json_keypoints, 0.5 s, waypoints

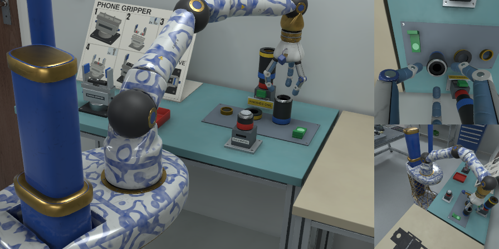R 645 -35 972, -1 0 -100, 17 99 -1, 64, tips 0 -40 146, 35 20 147, -35 20 147. Base. Camera -691 -869 1619, 65 61 -45, 69 -73 2
{"arm": {"points": [646.3, -34.6, 1091.6, 637.6, -76.7, 971.9, 651.6, 6.5, 971.4], "thumb": [0.0, -40.2, 146.4], "index": [34.9, 20.3, 146.6], "middle": [-34.7, 20.1, 146.9]}, "base": [0.0, 0.0, 0.000]}

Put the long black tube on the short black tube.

{"arm": {"points": [646.0, -33.5, 1047.1, 637.4, -75.7, 927.4, 651.5, 7.6, 926.9], "thumb": [0.0, -39.2, 146.4], "index": [34.0, 19.4, 146.7], "middle": [-33.3, 19.1, 146.9]}, "base": [0.1, 0.0, 0.000]}
